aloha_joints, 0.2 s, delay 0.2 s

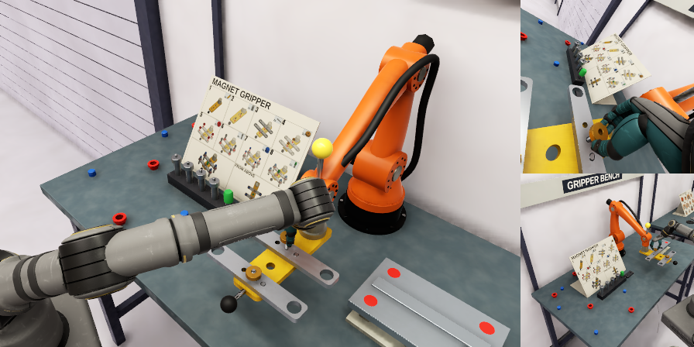R joints -127 -55 -120 55 -9 75 -66, 569 -124 188, -3 5 -100, 58 81 3, 21, tips 13 21 104, 19 55 106, 4 53 105. Torso joints 553. Base. Camera 204 -597 782, 42 68 -60, 86 -52 1
[-2.213, -0.964, -2.087, 0.960, -0.162, 1.310, -1.157, 0.26, 0.013, 0.021, 0.104, 0.019, 0.055, 0.106, 0.004, 0.053, 0.105, 0.553, 0.000, 0.000, 0.000]

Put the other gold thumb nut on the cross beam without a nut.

[-2.214, -0.971, -2.089, 0.961, -0.165, 1.304, -1.160, 0.07, 0.016, 0.034, 0.101, 0.017, 0.042, 0.101, 0.003, 0.053, 0.105, 0.553, 0.000, 0.000, 0.000]
